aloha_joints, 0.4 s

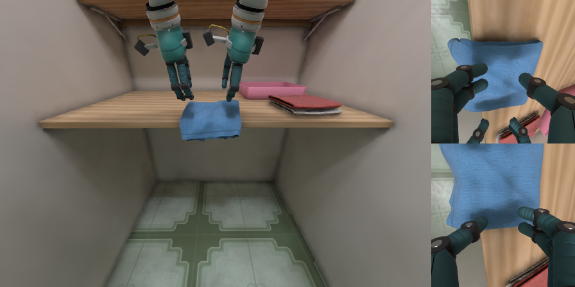R joints 111 46 -78 91 71 -69 70, 629 -20 891, 44 16 -89, 89 3 45, 39, tips 0 -29 145, 12 27 146, -12 28 146. L joints 121 57 -95 98 -101 59 74, 625 98 892, 44 -11 -89, 90 4 44, 40, tips 0 29 145, 12 -28 147, -12 -28 146. Torso joints 397. Base. Head 2 28. Camera 189 3 951, 88 3 -47, 3 -100 0
[2.107, 0.996, -1.653, 1.702, -1.771, 1.025, 1.283, 0.32, 0.000, 0.029, 0.145, 0.012, -0.028, 0.147, -0.012, -0.028, 0.146, 1.935, 0.797, -1.354, 1.583, 1.239, -1.203, 1.223, 0.31, 0.000, -0.029, 0.145, 0.012, 0.027, 0.146, -0.012, 0.028, 0.146, 0.397, 0.000, 0.000, 0.000, 0.034, 0.489]

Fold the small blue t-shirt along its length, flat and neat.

[2.079, 0.906, -1.608, 1.434, -1.559, 1.076, 1.033, 0.32, 0.000, 0.029, 0.145, 0.012, -0.028, 0.146, -0.012, -0.027, 0.146, 1.961, 0.691, -1.339, 1.265, 1.433, -1.235, 0.975, 0.31, 0.000, -0.029, 0.145, 0.012, 0.028, 0.147, -0.012, 0.028, 0.146, 0.398, 0.000, 0.000, 0.000, 0.033, 0.489]
